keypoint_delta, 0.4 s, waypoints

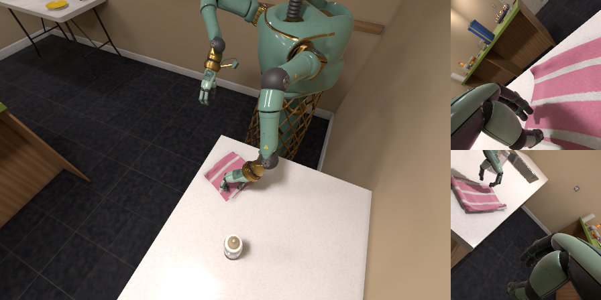R -67 581 661, 0 100 0, -51 0 -86, 36, tips 13 15 104, 18 64 105, 3 64 105. L 26 680 312, -1 99 -11, 100 0 -1, 25, tips 13 -20 104, 18 -57 105, 3 -57 105. Camera 714, 0 82 57, 100 0 0

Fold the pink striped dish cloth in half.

R500500500502500504498500496t499499500i500500500m500500500 L486500489499500523522502503t500491498i500506499m500504499
